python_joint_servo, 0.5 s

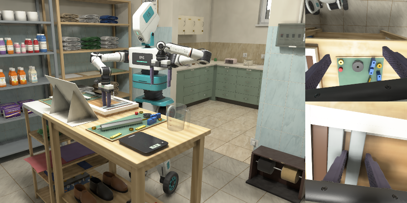R joints 92 15 -103 78 -85 79 74, 506 -49 38, 0 0 -100, -19 -98 0, 45. L joints 117 72 -92 129 112 -103 60, 316 288 215, 0 0 -100, 0 100 0, 128. Torso joints 405. Base. Camera 1796 1251 572, -79 -55 -26, -57 82 1
right.servo_j([1.604, 0.258, -1.793, 1.365, -1.491, 1.370, 1.288])
right.gripper.move(0.045)
left.servo_j([2.042, 1.256, -1.608, 2.258, 1.950, -1.791, 1.041])
left.gripper.move(0.128)
torso.move(0.405)
base.move(0.000, 0.000, 0.000)

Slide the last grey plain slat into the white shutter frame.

right.servo_j([1.604, 0.257, -1.792, 1.368, -1.492, 1.366, 1.291])
right.gripper.move(0.038)
